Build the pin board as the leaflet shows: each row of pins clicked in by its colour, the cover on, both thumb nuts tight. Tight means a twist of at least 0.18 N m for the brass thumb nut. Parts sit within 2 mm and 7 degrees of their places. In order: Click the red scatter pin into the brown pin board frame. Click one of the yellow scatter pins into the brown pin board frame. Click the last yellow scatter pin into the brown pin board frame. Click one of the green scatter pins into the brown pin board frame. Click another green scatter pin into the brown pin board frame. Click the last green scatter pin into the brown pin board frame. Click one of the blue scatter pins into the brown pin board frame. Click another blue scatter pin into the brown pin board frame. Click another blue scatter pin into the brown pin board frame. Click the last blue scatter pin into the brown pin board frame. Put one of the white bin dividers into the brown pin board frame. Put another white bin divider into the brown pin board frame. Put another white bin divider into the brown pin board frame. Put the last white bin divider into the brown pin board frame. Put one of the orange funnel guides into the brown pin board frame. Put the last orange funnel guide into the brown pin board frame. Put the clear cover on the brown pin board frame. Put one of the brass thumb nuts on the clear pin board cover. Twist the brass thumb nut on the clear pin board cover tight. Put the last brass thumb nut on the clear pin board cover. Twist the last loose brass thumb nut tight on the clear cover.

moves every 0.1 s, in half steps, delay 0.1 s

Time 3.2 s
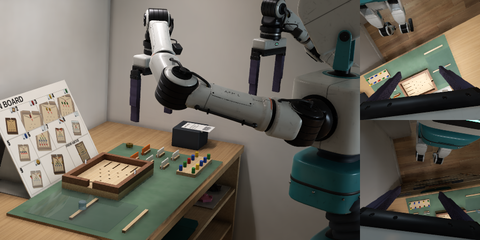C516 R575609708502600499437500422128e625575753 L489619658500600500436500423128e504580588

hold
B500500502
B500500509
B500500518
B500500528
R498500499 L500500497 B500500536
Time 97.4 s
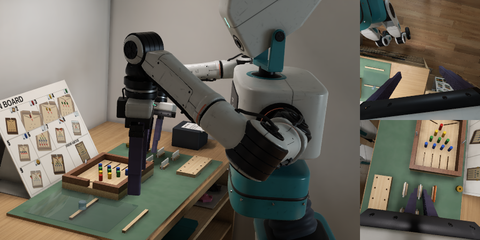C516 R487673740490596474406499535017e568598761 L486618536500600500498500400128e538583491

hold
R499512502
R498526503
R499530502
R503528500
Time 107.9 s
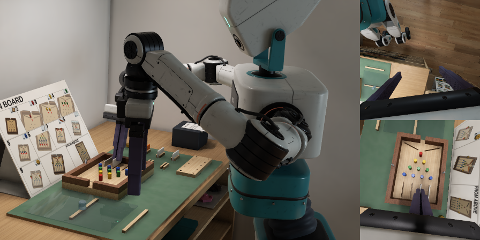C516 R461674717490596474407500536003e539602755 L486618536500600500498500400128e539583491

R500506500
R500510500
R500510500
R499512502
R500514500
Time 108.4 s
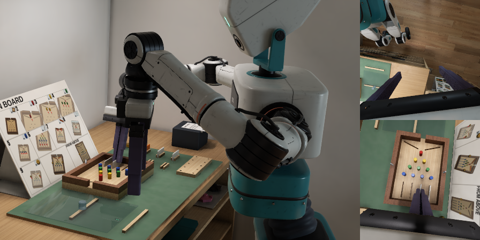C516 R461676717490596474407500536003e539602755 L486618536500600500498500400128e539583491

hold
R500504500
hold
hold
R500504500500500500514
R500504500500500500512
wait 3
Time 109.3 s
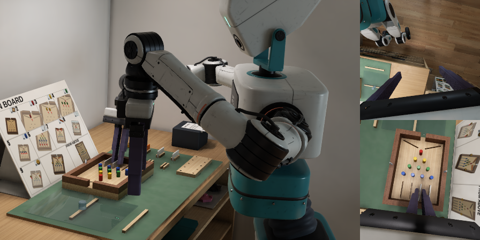C516 R461677717490596474407500536017e539602755 L486619536500600500498500400128e539583491

hold
R500484500
R500458503
R515446521
R538454547500500500505
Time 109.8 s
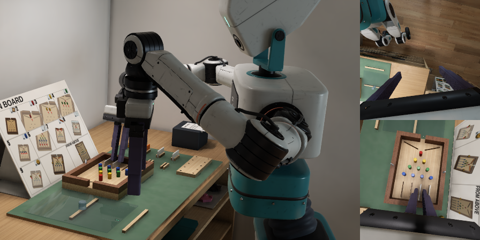C516 R461673717490596474407500536015e539602755 L485618536500600500498500400128e539583491

R556472570
R562490582
R564500586
R564500588501498498497
R566498590
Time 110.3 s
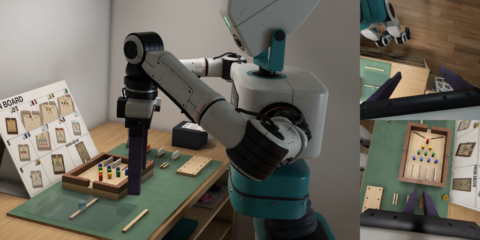C516 R475667735489596474407499536020e556599760 L486618536500600500498500400128e539583491

R566500587
R564504586e554500500
R562510582e544502500
R549520562e530500499
R527532534e513498499
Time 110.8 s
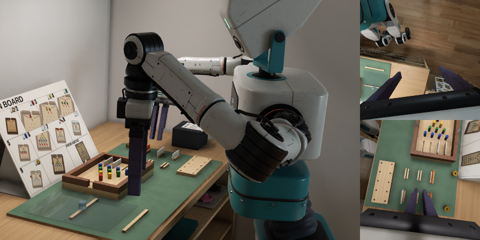C516 R492667759490596474406499535017e572598760 L486619536500600500498500400128e538584491

R511534513e502500501
R504522505e499502502
Re499502502
R498502499
hold
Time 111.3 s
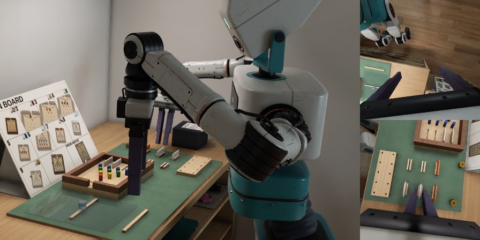C516 R496673764490596474406500535017e574598760 L486618536500600500498500400128e538583491

hold
hold
R500512500
R498524499
R500528500
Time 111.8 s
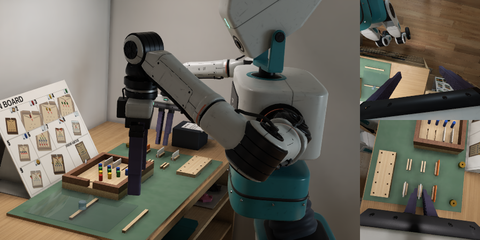C516 R496674764490596474406500535017e574598760 L486618536500600500498500400128e538583491

R500526500
R500518500
R500510500
hold
hold
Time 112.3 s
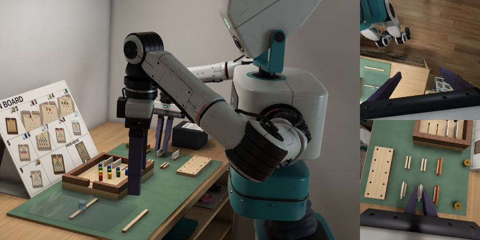C516 R496680764490596474406500535017e573598760 L486618536500600500498500400128e538583491

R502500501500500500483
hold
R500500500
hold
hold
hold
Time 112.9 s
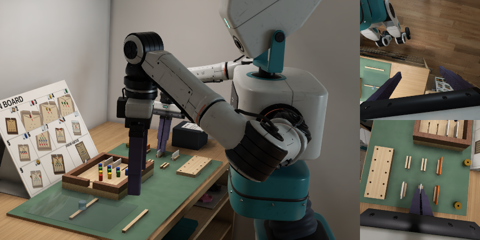C516 R496680764490596474406500535003e573598760 L486618536500600500498500400128e538583491

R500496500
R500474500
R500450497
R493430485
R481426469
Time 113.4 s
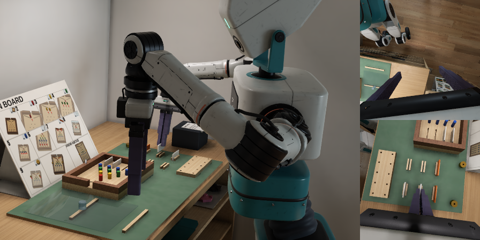C516 R496673763490596474406500535003e574598760 L486618536500600500498500400128e538583491

R467450444
R455480423
R449496414
R448500411
R450502409
